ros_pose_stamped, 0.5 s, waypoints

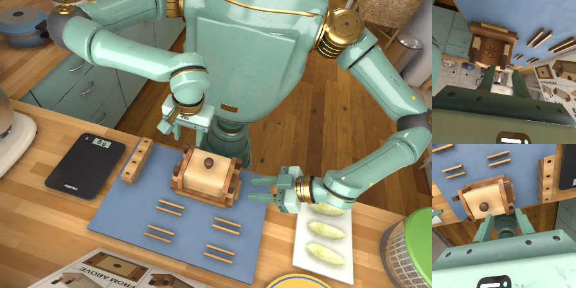R 381 -63 223, 0 -1 -100, 0 -100 1, 48. L 425 143 140, 0 -82 -57, 100 0 0, 36. Base. Camera 755 74 758, -58 -9 -81, -28 96 9
right_pose: {position: {x: 0.3815, y: -0.0634, z: 0.2227}, orientation: {x: 1.000, y: 0.001, z: -0.002, w: 0.003}}
right_gripper: {position: 0.0479}
left_pose: {position: {x: 0.4245, y: 0.1434, z: 0.1403}, orientation: {x: 0.629, y: 0.626, z: -0.327, w: 0.325}}
left_gripper: {position: 0.0362}
base: {forward: 0.0000, left: 0.0000, turn_left: 0.000}

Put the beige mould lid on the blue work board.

right_pose: {position: {x: 0.3798, y: -0.0005, z: 0.1717}, orientation: {x: 1.000, y: -0.002, z: -0.001, w: -0.001}}
left_pose: {position: {x: 0.4241, y: 0.1437, z: 0.1405}, orientation: {x: 0.628, y: 0.626, z: -0.328, w: 0.325}}
base: {forward: 0.0002, left: -0.0002, turn_left: 0.000}
